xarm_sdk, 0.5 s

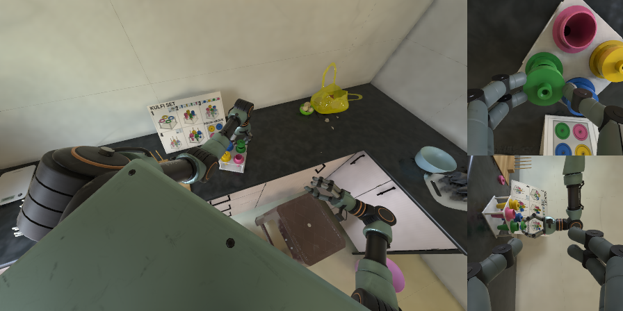R 479 -103 251, 0 100 0, 0 0 100, 52, tips 0 -35 146, 12 34 147, -12 34 147. L 587 285 149, -1 1 -100, -81 59 1, 39, tips 0 28 145, 12 -28 146, -12 -28 146. Base. Head 32 57. Camera 114 37 837, 46 29 -84, 53 -85 0
right.set_servo_cartesian([478.6, -102.7, 251.1, 90.1, -0.1, 179.9])
right.set_gripper_position(354)
right.move_thumb(0.0, -35.3, 145.7)
right.move_index(11.5, 34.2, 146.7)
right.move_middle(-11.5, 34.3, 147.0)
left.set_servo_cartesian([587.3, 285.3, 149.2, 179.4, 0.2, -126.0])
left.set_gripper_position(265)
left.move_thumb(0.0, 28.4, 145.1)
left.move_index(11.5, -28.5, 146.1)
left.move_middle(-11.5, -27.5, 146.2)
base.move(0.0, 0.0, 0.0)
head.move(31.9, 57.0)

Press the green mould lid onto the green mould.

right.set_servo_cartesian([478.7, -102.7, 251.1, 90.1, -0.1, 179.9])
right.set_gripper_position(356)
right.move_thumb(0.0, -35.6, 145.7)
right.move_index(11.5, 34.5, 146.8)
right.move_middle(-11.5, 34.5, 147.0)
left.set_servo_cartesian([586.9, 285.7, 136.8, 178.0, 1.1, -126.1])
left.set_gripper_position(167)
left.move_thumb(0.0, 11.4, 140.1)
left.move_index(11.5, -14.6, 142.6)
left.move_middle(-11.5, -13.8, 142.6)
